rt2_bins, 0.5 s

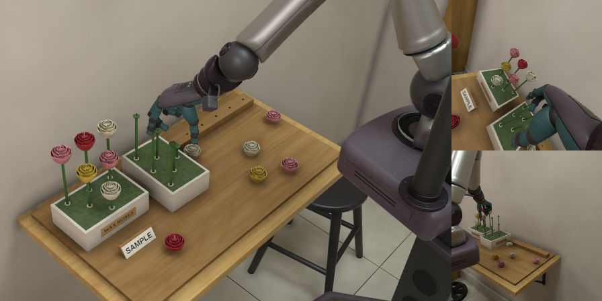R 395 403 1001, 5 2 -100, 76 65 5, 68, tips 15 -1 125, 19 96 127, 3 68 119, -10 40 66, -21 39 60. Base. Camera -476 985 1848, 58 -49 -65, -59 -80 7

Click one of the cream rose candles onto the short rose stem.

0 128 128 128 128 128 128 0 128 127 128 130 131 127 130 140 127 128 128 128 128 128 128 128 128 128
